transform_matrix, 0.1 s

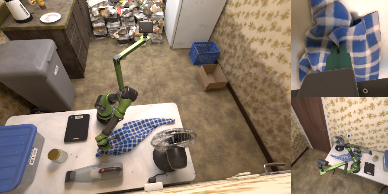R 183 -172 774, -8 2 -100, -95 31 8, 3. Camera 534 -223 1819, -32 44 -84, 78 62 3
matrix: -0.307 -0.949 -0.077 0.183 -0.952 0.306 0.023 -0.172 0.001 0.080 -0.997 0.774; gripper: 0.003

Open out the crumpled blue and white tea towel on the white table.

matrix: -0.307 -0.948 -0.078 0.185 -0.952 0.306 0.024 -0.167 0.001 0.082 -0.997 0.798; gripper: 0.005
